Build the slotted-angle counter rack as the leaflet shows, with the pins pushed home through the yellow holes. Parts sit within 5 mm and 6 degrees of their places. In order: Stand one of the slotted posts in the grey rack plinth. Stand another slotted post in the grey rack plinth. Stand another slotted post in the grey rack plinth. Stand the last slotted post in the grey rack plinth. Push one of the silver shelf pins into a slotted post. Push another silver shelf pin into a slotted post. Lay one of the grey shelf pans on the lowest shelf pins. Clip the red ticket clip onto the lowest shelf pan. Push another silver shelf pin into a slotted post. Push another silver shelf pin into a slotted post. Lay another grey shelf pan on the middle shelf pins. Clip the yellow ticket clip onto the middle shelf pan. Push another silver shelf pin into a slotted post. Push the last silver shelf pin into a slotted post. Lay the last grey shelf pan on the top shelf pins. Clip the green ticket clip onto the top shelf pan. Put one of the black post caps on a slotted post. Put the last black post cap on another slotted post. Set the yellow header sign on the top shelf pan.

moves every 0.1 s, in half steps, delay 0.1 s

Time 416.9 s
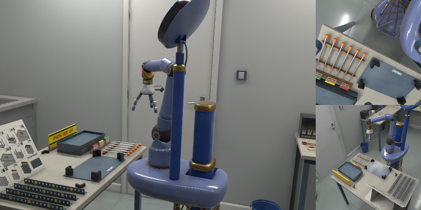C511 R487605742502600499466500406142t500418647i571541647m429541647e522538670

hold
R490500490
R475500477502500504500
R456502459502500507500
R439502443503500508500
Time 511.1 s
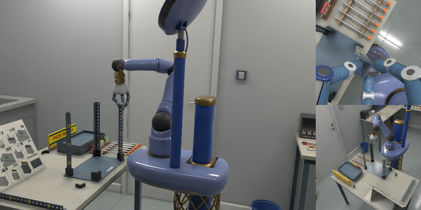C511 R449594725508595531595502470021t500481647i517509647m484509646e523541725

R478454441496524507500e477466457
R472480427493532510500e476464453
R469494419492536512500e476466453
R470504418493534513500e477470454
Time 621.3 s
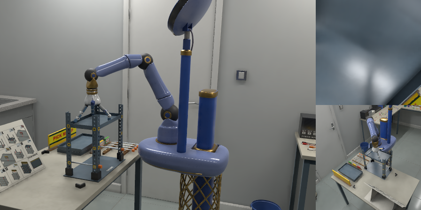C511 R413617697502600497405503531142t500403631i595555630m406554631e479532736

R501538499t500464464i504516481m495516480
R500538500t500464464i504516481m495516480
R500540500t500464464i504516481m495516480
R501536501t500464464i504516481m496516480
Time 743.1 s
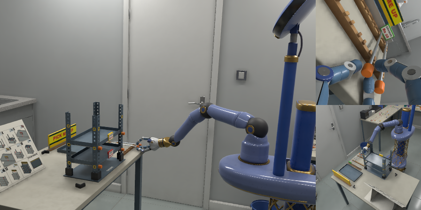C511 R469676779408525528514453587019t500483647i516509647m485509647e575600727

Rt500506500i496497500m505497500
Rt500501499i496497500m501499499
Rt500500499i495497500
Rt500513493i486492491m516490490
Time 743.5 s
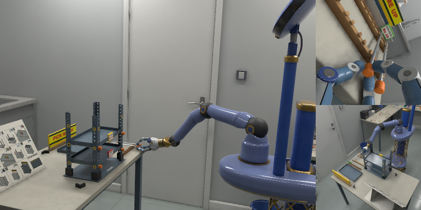C511 R469676779408525528514453587015t500484648i513507647m486509648e575600727

Rt500523487i477487482m528484481
Rt500525486i475486480m530483479
R501498499m528482479
R504486498502500507500t500523487
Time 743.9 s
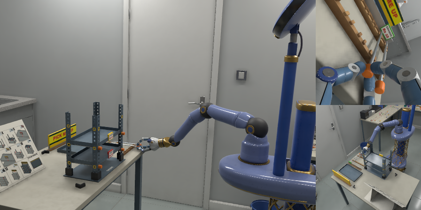C511 R470676778408525528514453587011t500487646i511506646m488509646e575599727

R507472498503500511500
R520452491505500513500
R532436481505498515500
R543430472503498511500t500524486i474486480m529480477
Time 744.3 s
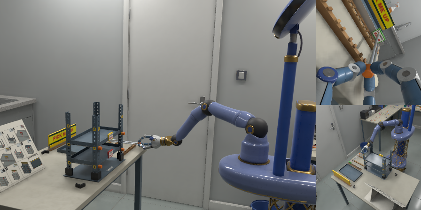C511 R473667777406517529518452586011t500487646i511506646m488509646e576595728

R548438463t500526483i471484476m532478473
R551442457500500503500t500529481i468482472m534476469e524420486
R552444456t500530479i467482470m535476467
R552446456t500530480
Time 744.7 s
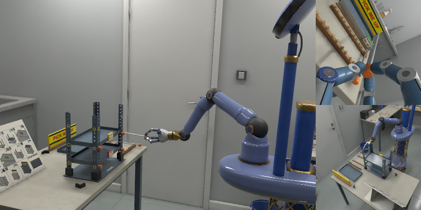C511 R485652768405513529520452586010t500487646i510506645m488509646e584574726

R552444456
R552444456
R552444456
R555444456
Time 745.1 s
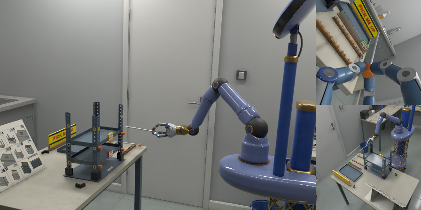C511 R498640758405514529520452585010t500487646i510506645m488509646e591558721

R554446454
R548446452
R541446448501498501500i468482471m535475467
R518454434
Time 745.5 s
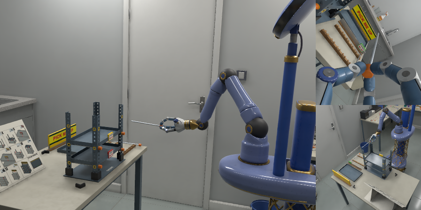C511 R509628748405513529520452585010t500487646i510506645m488509646e599545712

R496460422
R482466417
R479468420
R476468420500500503500
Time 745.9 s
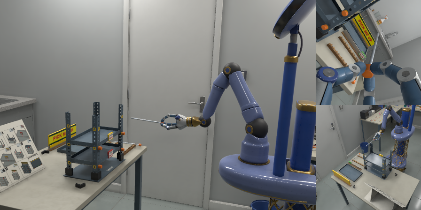C511 R507621732405513529519452585010t500487646i510506645m488509646e600539704

R476470420
R476470420t499530480m534474467
R478472422
R481476436
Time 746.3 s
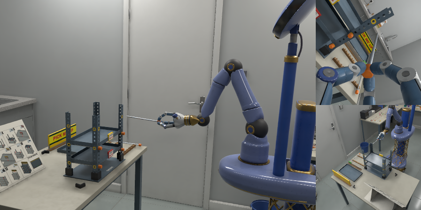C511 R502615715405512529520452585010t500487646i510506645m488509646e599533692

R487482455501498501500
R494490478
Rt499530480i468483472
R499500499
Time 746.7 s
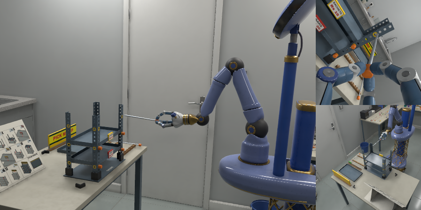C511 R500612706405511528519451585010t500487646i510506645m488508646e599531686

hold
hold
R496498502499502499500
R493498502498502496500
R492498500498502496500
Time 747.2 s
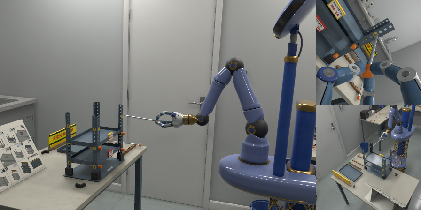C511 R499612707405513529520452585010t500487646i510506645m488508646e599531686

R492498503498502496500t499530480i469483473m534474467
R487496505
R485498505499500499500
R483500506
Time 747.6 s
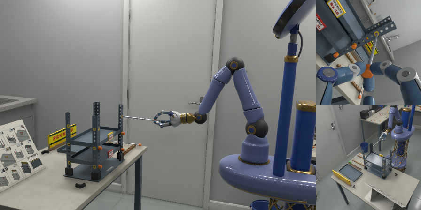C511 R496611707406515530519452586010t500487646i510506645m488508646e599531685

R483500506
hold
Rt499530479i470484474m534474467
R489500503
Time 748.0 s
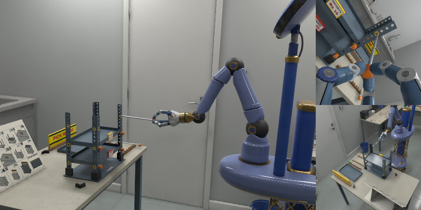C511 R495611708406516530519452586010t500487646i509506645m487508646e598531686

hold
R492500503
R496500502t499530480i471484475
R503500500
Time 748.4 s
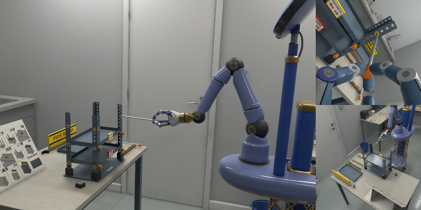C511 R495611708406516530519452586010t500487646i509506645m487508646e598531685

R508500497
R513502495t499530480
R511502497t499530480i471484476
R506502500t499530480
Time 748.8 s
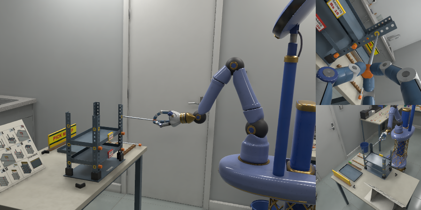C511 R497612707406516530519452586010t500487646i509506645m487508646e599531685

Rt499530480
Rt499530480
Rt499530480
Rt499530480
R500500500t498530479
R499500499t498530479
R497498497t498530480
R493498499t498530480i472484477
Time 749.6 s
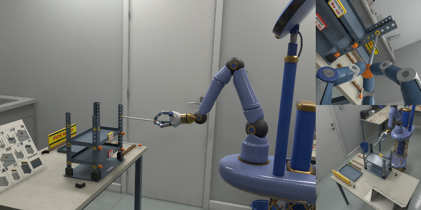C511 R497612707406516530519452586010t500487646i509506645m487508646e599531685

R490498502t498530480
R487500505t498530480
R487500505t498530480
R492500503t498530479
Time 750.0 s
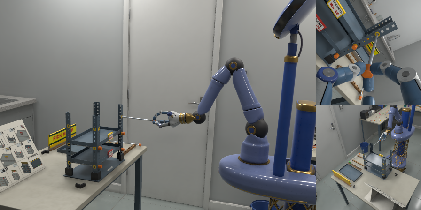C511 R495612707406516530519452586010t500487646i509506645m487508646e598531686

Rt498530479m535473466
Rt498530479
Rt498530479
R497498500t498530479
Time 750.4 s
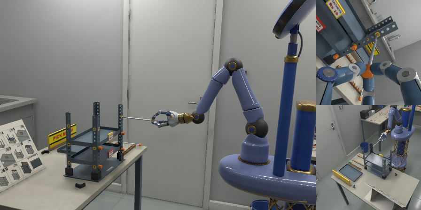C511 R494612708406516530519452586010t500487646i509506645m487508646e597532686

R486498503t498530479
R471498508t498530479i473484478
R452498516t498530479
R440500520t498530479
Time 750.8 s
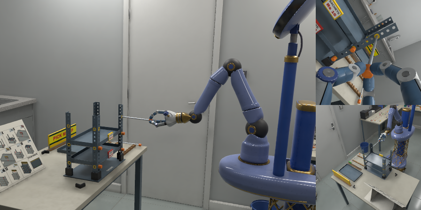C511 R489612709406516530519452586010t500487646i509506645m487508646e596533687

R434498523t498530479
R433498522t498530479
R433498522t498530479
R436498522501498499500t498530480i473485479
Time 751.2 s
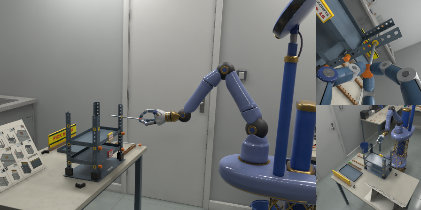C511 R473612714406516530519452586010t500487646i509506645m487508646e587539692

R433498522t498530480
R436498522500500500500t498530479
R448498517t498530479
R464500513t498530479i474485479
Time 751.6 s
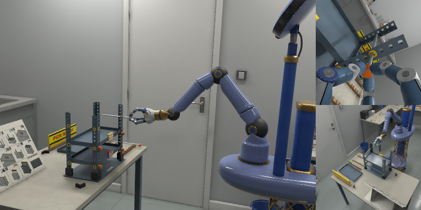C511 R459611718406516529518452586010t500487646i509506645m487508646e580545694

R482500508t498530479
Rt498528481i476486482m533474469
Rt498523486i483490489m527477477
Rt498522487i484491490m526477478
Rt498524486m528476475
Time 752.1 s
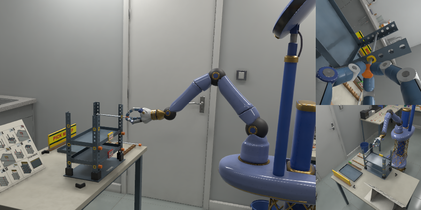C511 R456611719406516529518452586010t500487646i510506645m487508647e578547695

R496500502t498524485m530475473
R490500502500500503500t498525485
R489500503t498525485
R489500503t498525485
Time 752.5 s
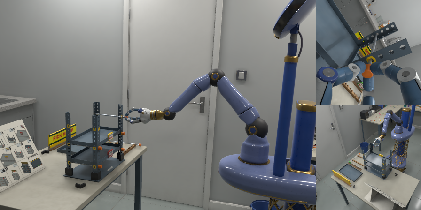C511 R455612720406515529519452586010t500487646i510506645m487508647e577548695

R490500505t497525485
R490500505t497525485
R489500503t497525485
R490500502t497525485i484491490
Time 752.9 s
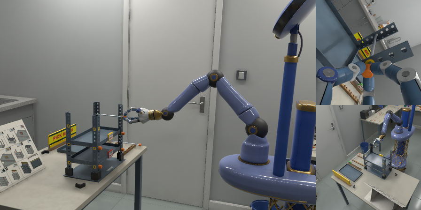C511 R452612721406515529519452586010t500487646i510506645m487508647e576549696

Rt497525485
Rt497525485
Rt497525485
Rt497525485
R499498501t497525485
R494498503t497525485
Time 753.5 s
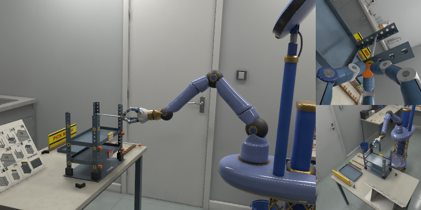C511 R452612721406515529519452586010t500487646i510506645m487508647e576549696

R492500503t497525485
R492500503t497525485
R492500503t497525485
R493500502t497525485
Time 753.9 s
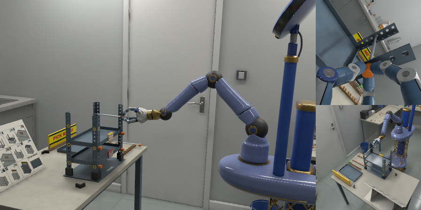C511 R450612721406515529519452586010t500487646i510506645m487508647e575551696

R494498500t497525485
Rt497525485
Rt497525484i485491490
Rt497528482i481489487m532474469
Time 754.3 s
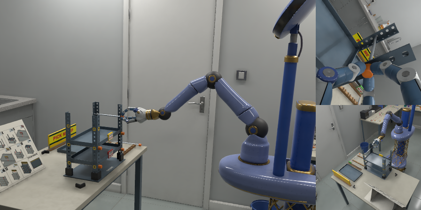C511 R449611722406515529519452586011t500487646i510506645m487508647e574551696

Rt497525484i485491490m529475473
R500500500t498519489i488493493m523480481
Rt499507497i496498498m509492495
Rt500499500i501500500m499500500
R501500499t500499500i501501500m499500500
Rt500499500i501501500m499501500
Rt500498500i502501500m499501500
R500502500t500495499i505503500m496502499
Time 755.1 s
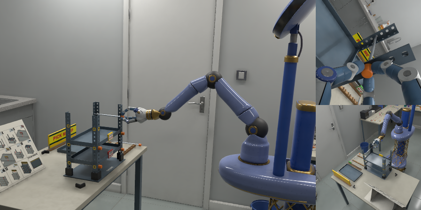C511 R450611721406515529519452586015t500484647i512507646m485509647e574551696

R503502500t500488499i511506500m490505499
R503500500t500490500i512507501m491504500
R503498500i512506501m494503500
R503498500i509505501
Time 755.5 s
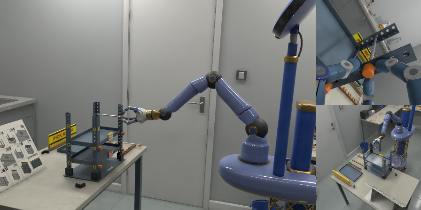C511 R450612721406515529519452586036t500473646i521513646m477513647e575550696

Ri507503501
Ri504502501
hold
R500500500i500500501
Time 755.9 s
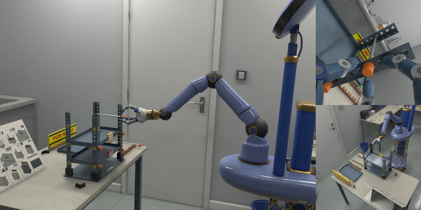C511 R450611721406515529519452586042t500472647i528516647m476514647e575550696

R503500500
R508500497i498499500
R518500495
R531500490i497498499
R538498486i497499500
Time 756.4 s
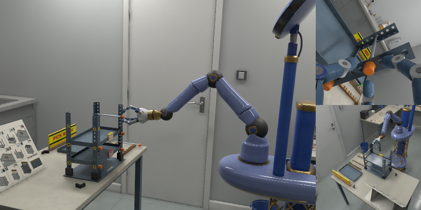C511 R453612720406515529519452586041t500472647i526515647m476514647e577548696

R534498488
R524500492
hold
R503500500
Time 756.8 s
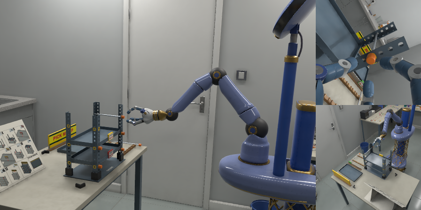C511 R460612718406515529519452586039t500472647i524514647m476514647e580545695

hold
hold
R509510511t500503500i497498500m502499500
R516524526500500497500t500505500i495497500m504498500
R527538542t500505500
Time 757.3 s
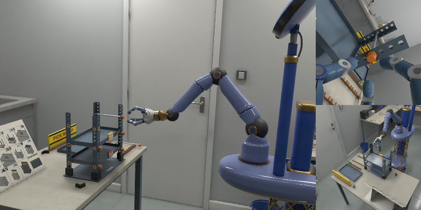C511 R461613719406515529519452586038t500473647i524514647m476514646e580545695

R534550551499500499500t500505500i495497500m504498500
R537554557499500499500t500504500m504497500
R536554555500498497500t500504498i494497497m505497498
R534554557500498497500t500511496i486492493m513492494
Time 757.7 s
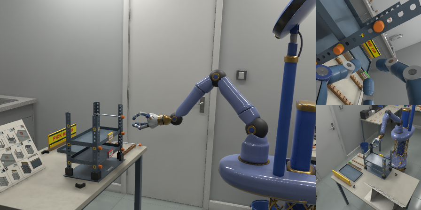C511 R468624731406517529518452586025t500480647i518510647m481511647e581551706

R532556560t500500501i500499500m501499500
R526554560499500499500t500498502i504502502m498501502
R522554562498500496500
R519556564t500498500
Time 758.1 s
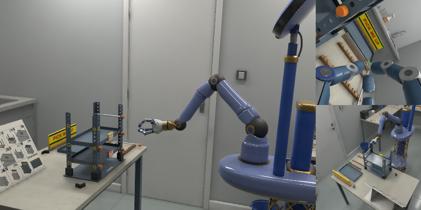C511 R474636744406519529517452586019t500482647i515508646m485509646e583559716

R519556564500500497500
R519554564
R518554563498500496500
R519556564
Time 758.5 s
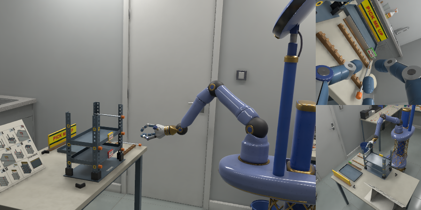C511 R478649759406521528516452586022t500481646i517510646m483509647e584570725

R520556563
R520554563499500499500
R518552563498500496500
R509554563
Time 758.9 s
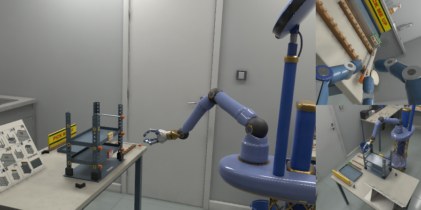C511 R482661773407523528514453587022t500481646i517510646m483509647e586583732

R501554561500500497500
R489542547
R480526530
R484510515500502500500
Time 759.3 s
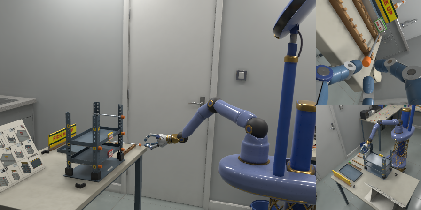C511 R482671784407525527513453587022t500481646i517510646m483509647e586594735

hold
hold
hold
R494500500
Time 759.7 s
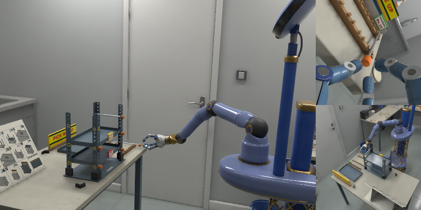C511 R480673786407525528514453587022t500481646i517510646m483509647e585597734

R489502500
R483506503
R480508506
R478508506
